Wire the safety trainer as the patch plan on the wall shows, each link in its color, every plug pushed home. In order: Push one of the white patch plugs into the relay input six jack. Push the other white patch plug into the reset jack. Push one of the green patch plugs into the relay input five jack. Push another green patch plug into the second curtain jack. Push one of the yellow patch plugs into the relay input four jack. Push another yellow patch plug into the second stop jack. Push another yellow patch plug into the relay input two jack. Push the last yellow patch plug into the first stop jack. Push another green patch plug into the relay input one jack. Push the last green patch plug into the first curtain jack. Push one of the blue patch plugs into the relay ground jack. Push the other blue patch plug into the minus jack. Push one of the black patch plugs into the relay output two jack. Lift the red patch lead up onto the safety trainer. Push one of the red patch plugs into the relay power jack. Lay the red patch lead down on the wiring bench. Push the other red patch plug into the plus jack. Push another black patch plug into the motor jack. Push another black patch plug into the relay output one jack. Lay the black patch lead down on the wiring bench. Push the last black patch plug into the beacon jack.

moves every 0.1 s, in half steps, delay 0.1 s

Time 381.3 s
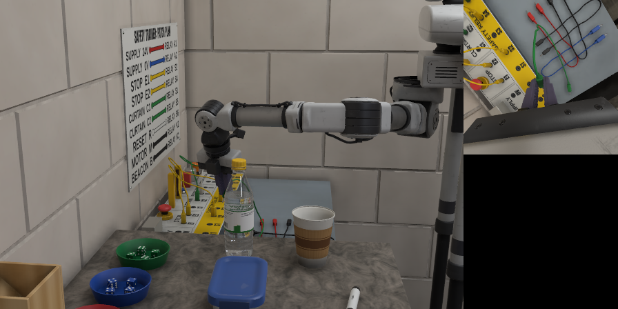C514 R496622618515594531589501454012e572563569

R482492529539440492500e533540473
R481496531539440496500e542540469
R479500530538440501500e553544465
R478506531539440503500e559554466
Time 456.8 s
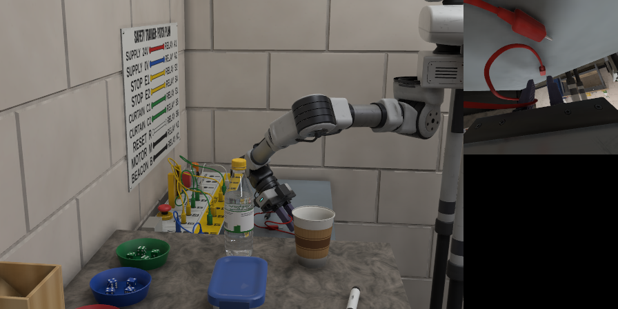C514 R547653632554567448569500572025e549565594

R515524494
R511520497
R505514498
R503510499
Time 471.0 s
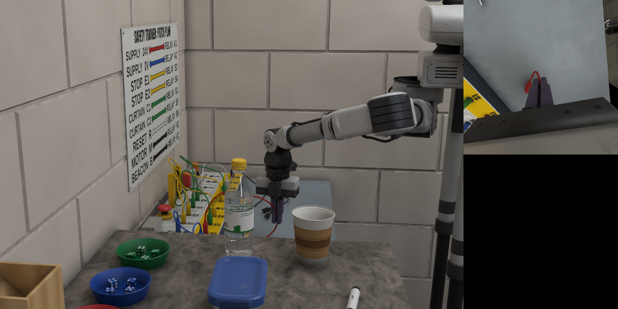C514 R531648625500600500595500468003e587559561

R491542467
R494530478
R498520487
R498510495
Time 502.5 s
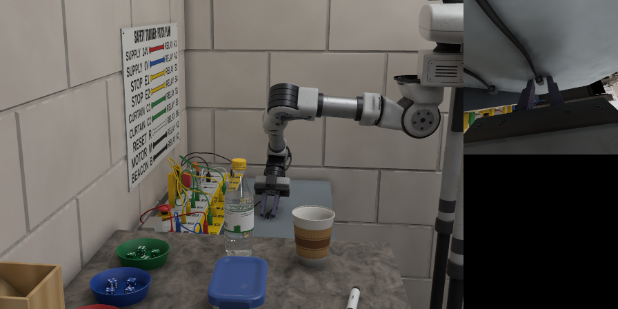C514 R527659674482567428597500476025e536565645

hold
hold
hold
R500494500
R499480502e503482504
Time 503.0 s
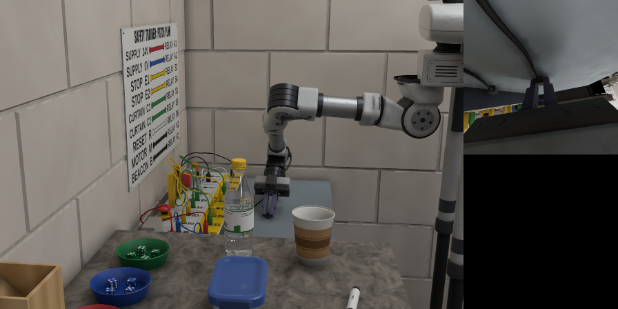C514 R527659674482567428597500476012e536565645

R503460506501498498500
R516442516503494499500
R537432532510482499500
R560428556522466498500e507462488
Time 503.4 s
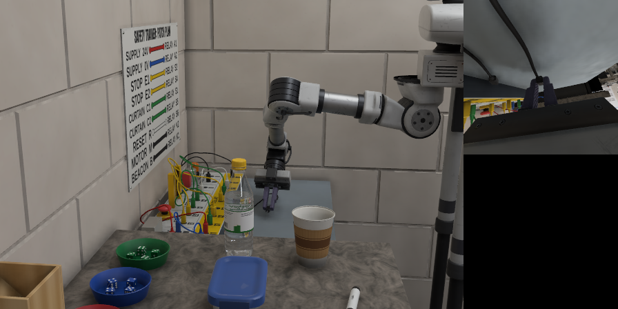C514 R528652676484568428597500478012e537560644

R577428572531450497500e507466483
R587430582537444500500e506470481
R589432588538442502500e506474481
R588428589537442507500e509468484
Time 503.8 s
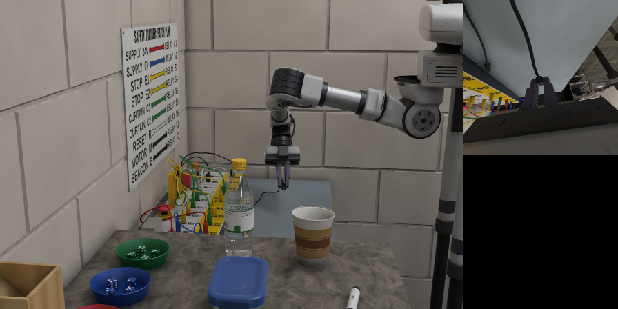C514 R543638689503581441600501507012e538553641

R582424591538442510500e512460486
R573418591536442513500e508474486
R564416592534442517500e504486493
R556414593531442519500e500498504
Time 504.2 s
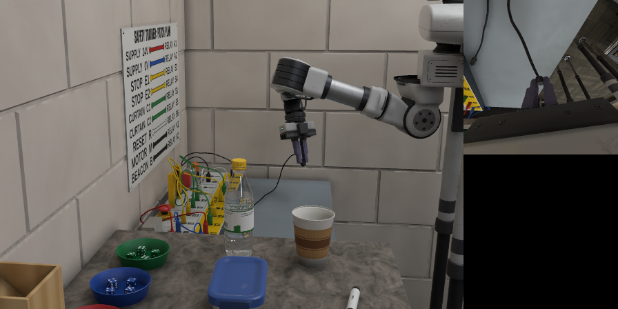C514 R559622707515593467589501545012e540546639

R547412592529444523500e502494522
R537412595528444524500e504494539
R506424592526444528500e504496548
R455456587521444532500e505490544
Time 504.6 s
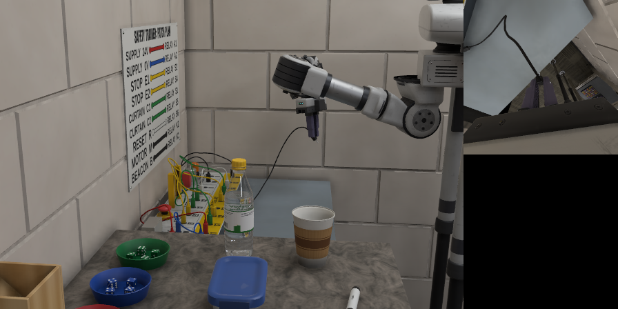C514 R569605726508599492565501576012e541545643

R408494568518442533500e499510531
R380530539515442535500e496516511
R371554514511442538500e496514500
R371564502506444540500e500504509
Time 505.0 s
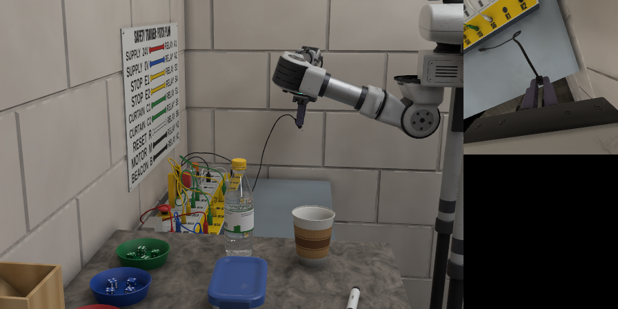C514 R555601740486599504529500596012e541546649

R373566499503444540500e501506523
R373568494499444538500e500514537
R376570489495444538500e502522551
R380574486490444538500e503534565
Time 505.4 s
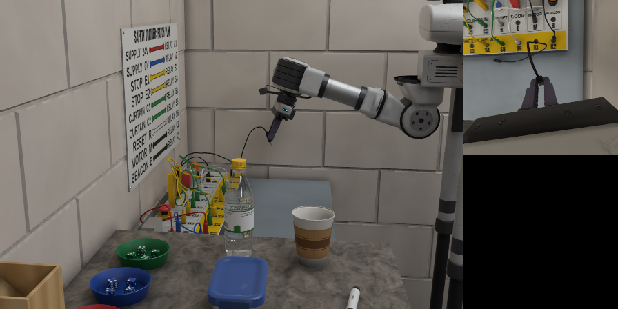C514 R529614740460592496490500599012e541548654

R388578489489448537500e506548576
R397580492487454532500e509562580
R414580494487464523500e511566575
R439574494492478514500e508556548
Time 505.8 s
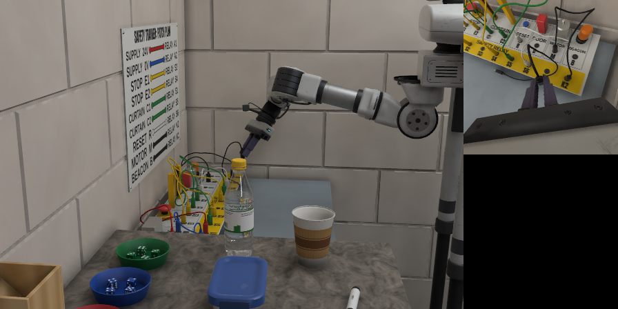C514 R507629738445579472455500589012e542557668

R464564494
R483548493
R494532494
R499516497
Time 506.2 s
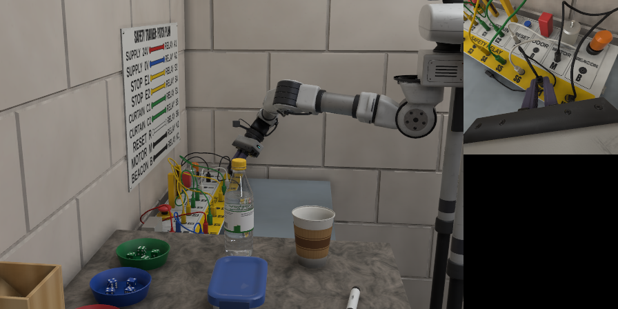C514 R498642737444574464446500584012e543566675

hold
hold
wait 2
R500502500
R497504501
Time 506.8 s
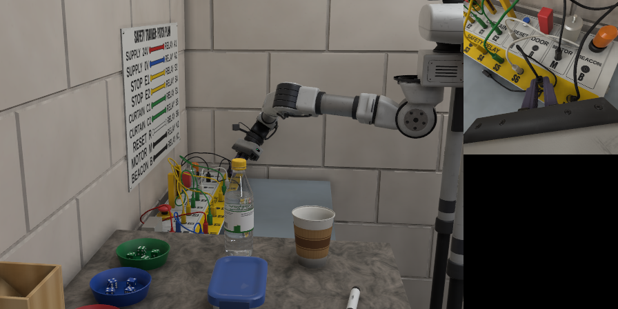C514 R498644737444575464446500584012e543568675

R497510501
R498512499
R500514500
R500514500
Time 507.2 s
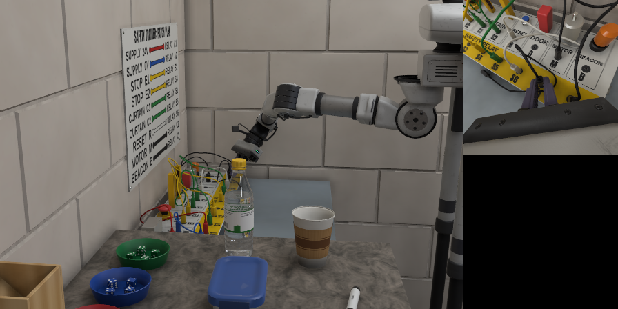C514 R497645737444575464446500584012e543569675

R498514499
R498516499
R499516497
R499518497
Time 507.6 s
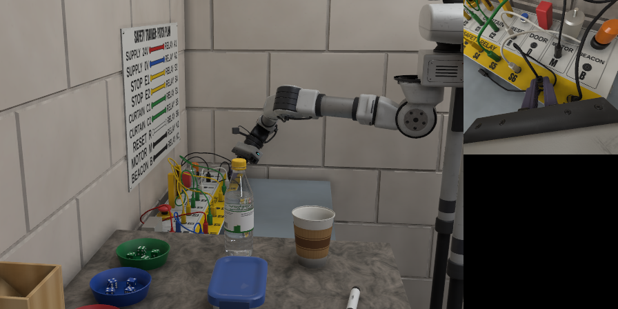C514 R498647737444574464446500584012e543570675

R499522497
R499524497
R499524497e502506505
R498528499
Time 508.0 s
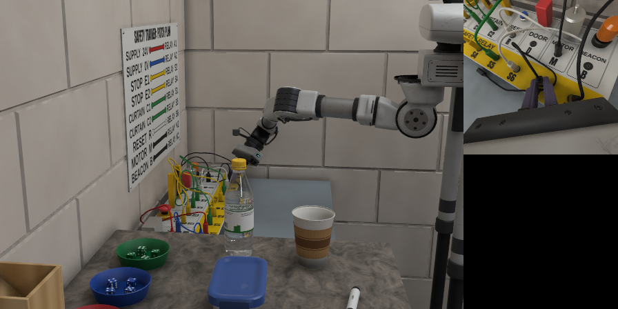C514 R498648737443574464446499584012e543571676

R497534496
R497504501500500500500
R498502499499500497500
hold
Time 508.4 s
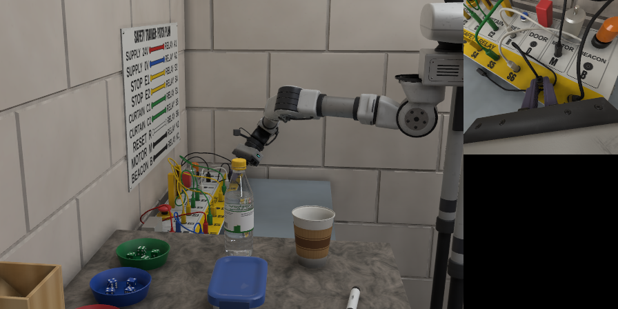C514 R498648737442573464446499584012e543571677

hold
hold
hold
R500500500
hold
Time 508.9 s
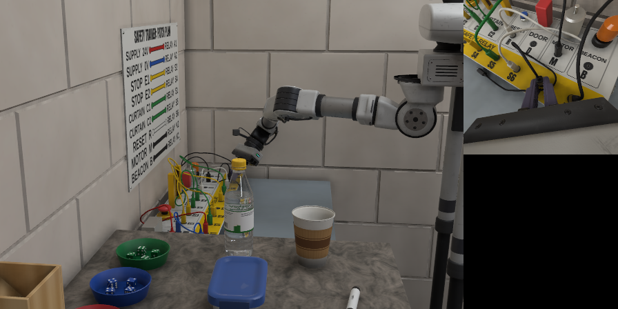C514 R498648737443574464446500584012e543571676

hold
hold
R500500500500500500518
hold
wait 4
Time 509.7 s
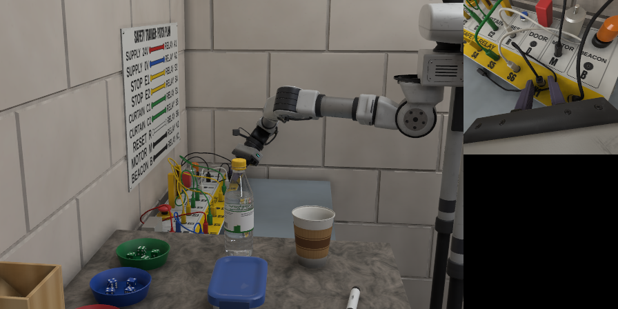C514 R498648737443574464446500584030e543571676

hold
R505494503501500498500
R512484507
R525464513501502498500
R537446520501508498500
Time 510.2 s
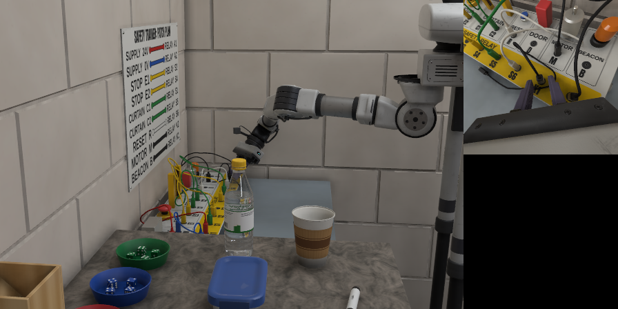C514 R499646738444574464446500584030e543570676

R539424517504526493500e493440467
R534404500506548485500e484416421
R520406479507566479500e480414379
R510426465506576476500e482434358
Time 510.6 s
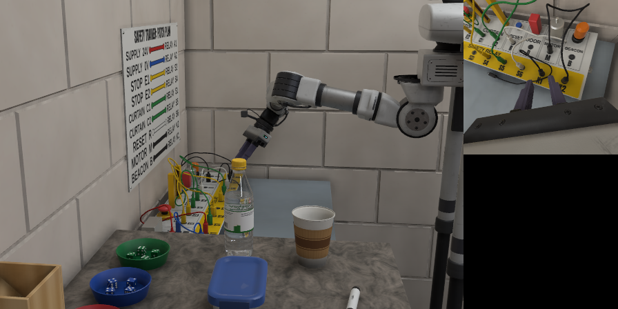C514 R506630740442579480467500594030e542559669

R504450459503580474500e489458357
R503464461498580474500e496478370
R502476462496580475500e501496386
R502484462493580476500e503510403
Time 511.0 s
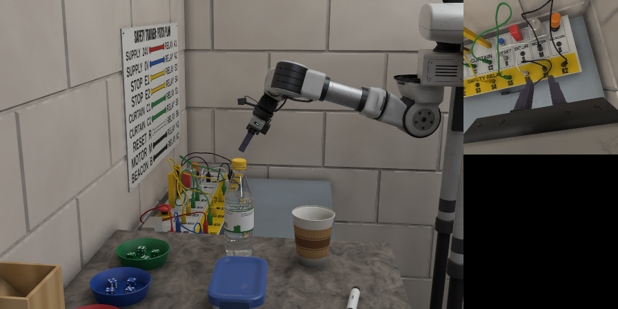C514 R508620733454588509521501598030e539549642

R502492462488578475500e503520424
R502496462486578476500e501526448
R502504462484580480500e499530465
R502510462482580483500e497528480
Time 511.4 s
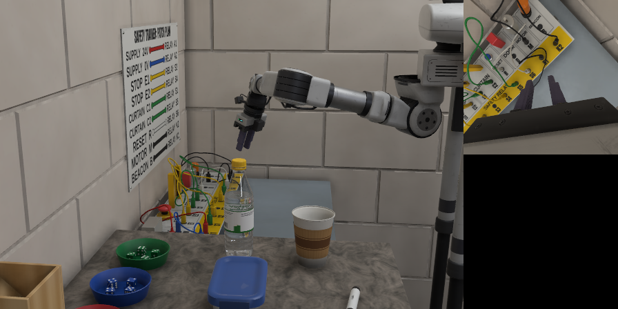C514 R508618725478595520569500572030e540552626

R505520462478580486500e494528494
R503530461476580489500e493526505
R503550461476578494500e492528510
R503570461477574496500e492532514
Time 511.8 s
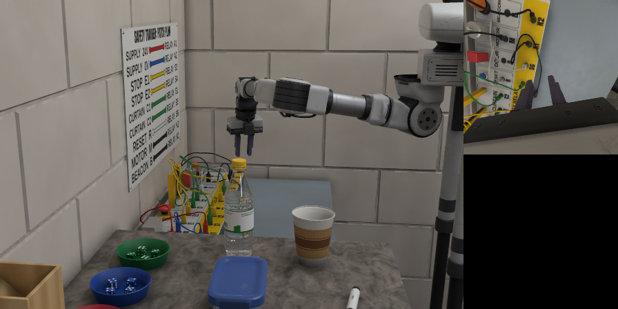C514 R509623717497599513597500524030e539557624

R504582468480562498500e493534512
R504582477486544501500e494532511
R501566487492524502500
R501546494497510501500
